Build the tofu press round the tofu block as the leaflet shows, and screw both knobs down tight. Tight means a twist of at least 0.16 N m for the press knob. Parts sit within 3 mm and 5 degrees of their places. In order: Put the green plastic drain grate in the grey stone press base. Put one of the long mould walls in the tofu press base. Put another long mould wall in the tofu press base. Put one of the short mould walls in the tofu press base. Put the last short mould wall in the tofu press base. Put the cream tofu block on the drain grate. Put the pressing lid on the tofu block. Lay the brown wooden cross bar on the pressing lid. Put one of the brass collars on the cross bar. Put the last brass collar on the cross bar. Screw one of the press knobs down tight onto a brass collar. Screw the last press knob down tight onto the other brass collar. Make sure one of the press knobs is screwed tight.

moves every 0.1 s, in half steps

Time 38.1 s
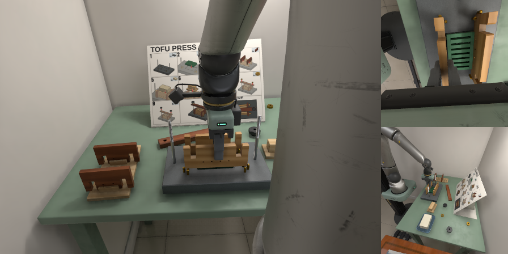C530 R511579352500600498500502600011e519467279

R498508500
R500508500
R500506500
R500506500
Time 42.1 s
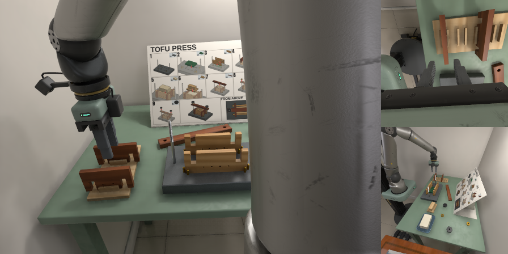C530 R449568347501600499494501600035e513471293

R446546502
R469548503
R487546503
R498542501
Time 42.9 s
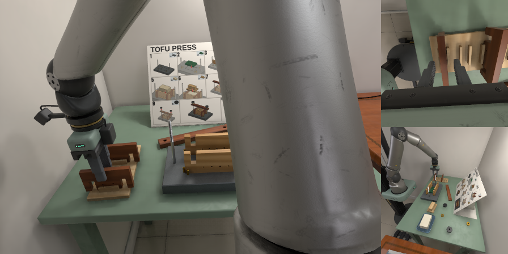C530 R444583347500600499494501600035e508477307

hold
hold
hold
R500500500500500500465
hold
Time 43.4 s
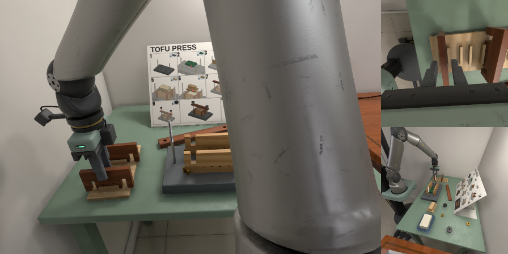C530 R444584347500600499494501600013e508477307

hold
hold
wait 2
R500496500
R500490500
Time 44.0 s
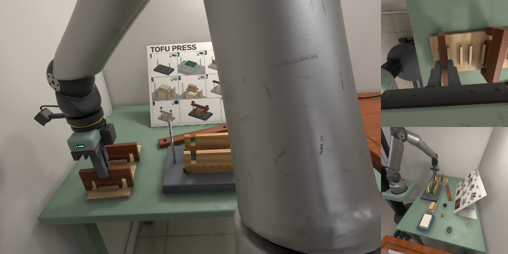C530 R444583347500600499494501600011e508477307

R500478500
R502468500
R502458500
R500452500
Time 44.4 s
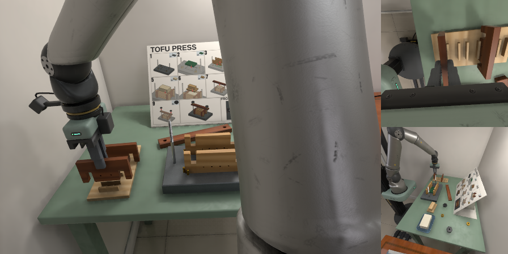C530 R444575347500600499494501600011e510475303

R500444500
R504438501500502500500
R509434504500510500500
R515438508500520500500
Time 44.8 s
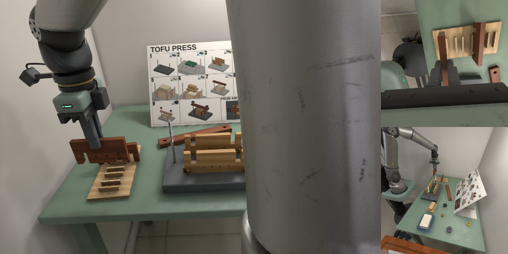C530 R445563347500600499497501600011e511472295

R522444511500528500500
R526446510500532500500
R528448511500534500500
R529450515500534500500
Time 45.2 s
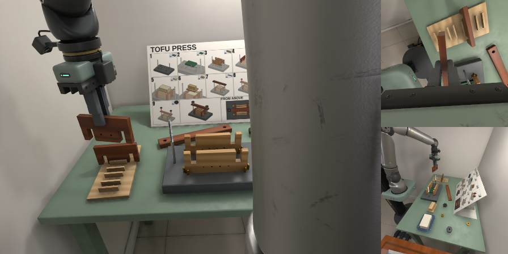C530 R451549350499600499524501597011e513469288

R530456513498534500500
R531462509500534500500
R537474509500534500500
R539484509500534500500
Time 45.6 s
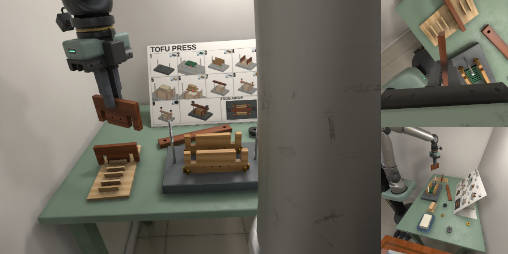C530 R458542352499600499546501589011e514468282

R538494511500534500500
R539498509500532500500
R541500510498532500500
R541498510500534500500
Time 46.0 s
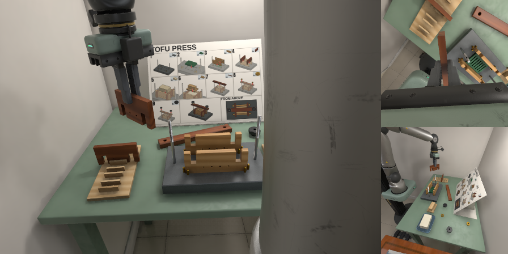C530 R468541354499600499570502572011e515468279

R541498510500534500500
R539496507500534500500
R541498510500534498500
R539498507500532498500
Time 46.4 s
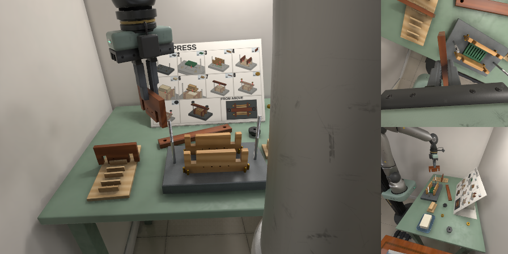C530 R477541356499600500586501551011e515467276

R538498511500534500500
R540500512500534500500
R539500509500534500500
R539500509500534500500
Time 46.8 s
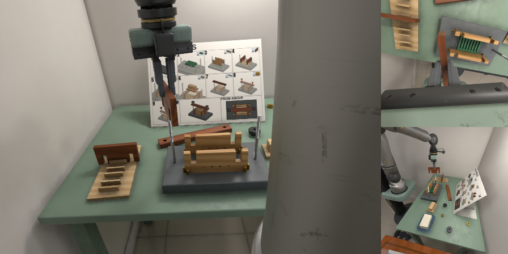C530 R486541358498600500596501527011e516467274

R539498509500532500500
R537500511500532500500
R533510510500528500500
R529526509500522500500
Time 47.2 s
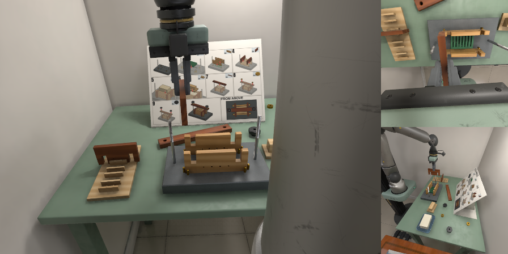C530 R494542360498600500600502504011e516467274

R521544505500512500500
R516556502500504500500
R510556500
R506550501
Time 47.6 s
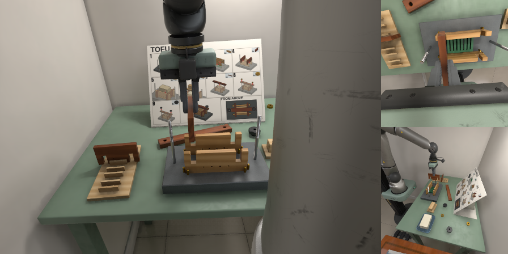C530 R497554361498600500600502501011e517467277

R502542500
R500532500
R500522498
R500514498
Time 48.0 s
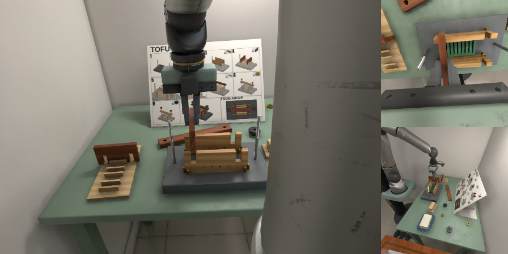C530 R497560361498600500600502501011e518468280

hold
R498502500
hold
hold
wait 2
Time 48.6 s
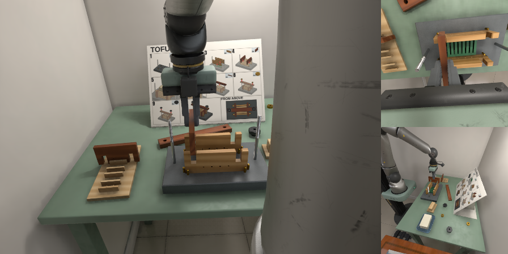C530 R497561361498600500600502501011e518468280

R500502502
R500506502
R500510502498500500500
R500510500
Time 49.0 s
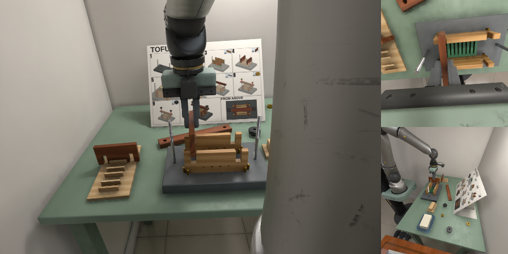C530 R497563361498600499600502501011e518468282

R500510502
R502510500
R502510500
R502510500
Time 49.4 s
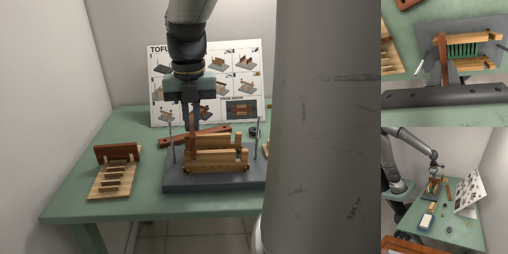C530 R497565361498600499600502501011e519468283

R500510500
R500512500
R498512500
R499512498
